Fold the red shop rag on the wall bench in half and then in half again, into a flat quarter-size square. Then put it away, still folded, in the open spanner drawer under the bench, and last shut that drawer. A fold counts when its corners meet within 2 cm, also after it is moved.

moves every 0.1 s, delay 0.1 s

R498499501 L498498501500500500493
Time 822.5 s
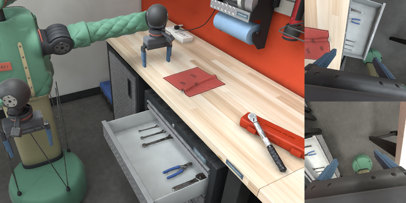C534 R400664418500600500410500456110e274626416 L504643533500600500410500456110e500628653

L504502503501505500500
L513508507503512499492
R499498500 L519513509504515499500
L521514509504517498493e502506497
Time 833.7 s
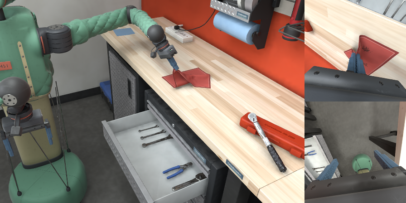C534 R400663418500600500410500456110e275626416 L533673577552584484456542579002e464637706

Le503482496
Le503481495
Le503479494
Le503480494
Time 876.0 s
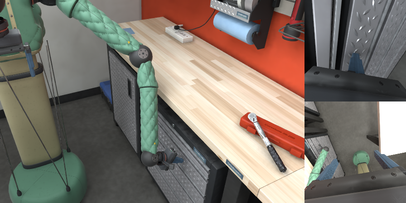C534 R400598418500600500410500456110e274561416 L540774511578550539455587478000e484649572

hold
L498497500
hold
L499498500
hold
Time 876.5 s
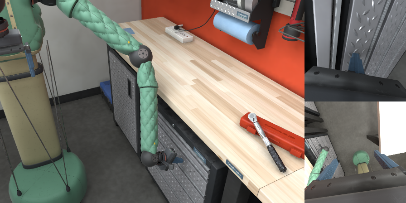C534 R400598418500600500410500456110e274561416 L540774511578550539455587478000e484649572

hold
L482494492
L465489483500500500516
L458486479e494502484
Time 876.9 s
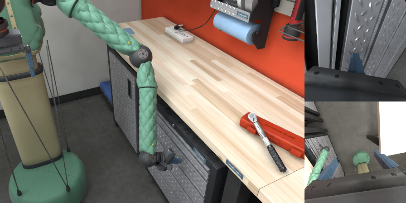C534 R400598418500600500410500456110e274561416 L535773509578550538455587478000e484649572

L460483481500500500537e495500484
L461481481e495500485
L463480482500499500525
L463478482
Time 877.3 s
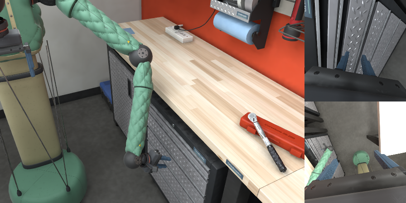C534 R400598418500600500410500456110e274561416 L518766500578550538455586478047e484648569

L463475482500500500523
L465475484e496498484
L468475484
L481484490
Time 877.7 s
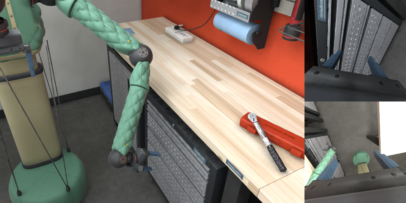C534 R400598418500600500410500456110e275561416 L502756492577551538455586478080e484646566

L493494498
hold
hold
hold
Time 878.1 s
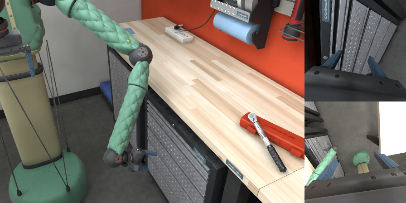C534 R400598418500600500410500456110e275561416 L499754491577550538455586478080e484645565

hold
L498498501
hold
hold
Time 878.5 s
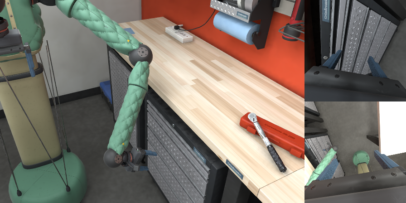C534 R400598418500600500410500456110e275561416 L499754491577550538455586478080e484645565

hold
hold
hold
hold
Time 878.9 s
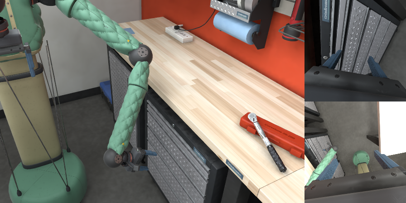C534 R400598418500600500410500456110e275561416 L499754491577550538455586478080e484645565

hold
hold
hold
hold
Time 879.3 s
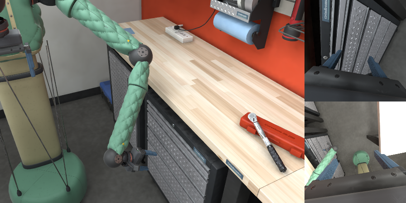C534 R400598418500600500410500456110e275561416 L499754491577550538455586478080e484645565

done
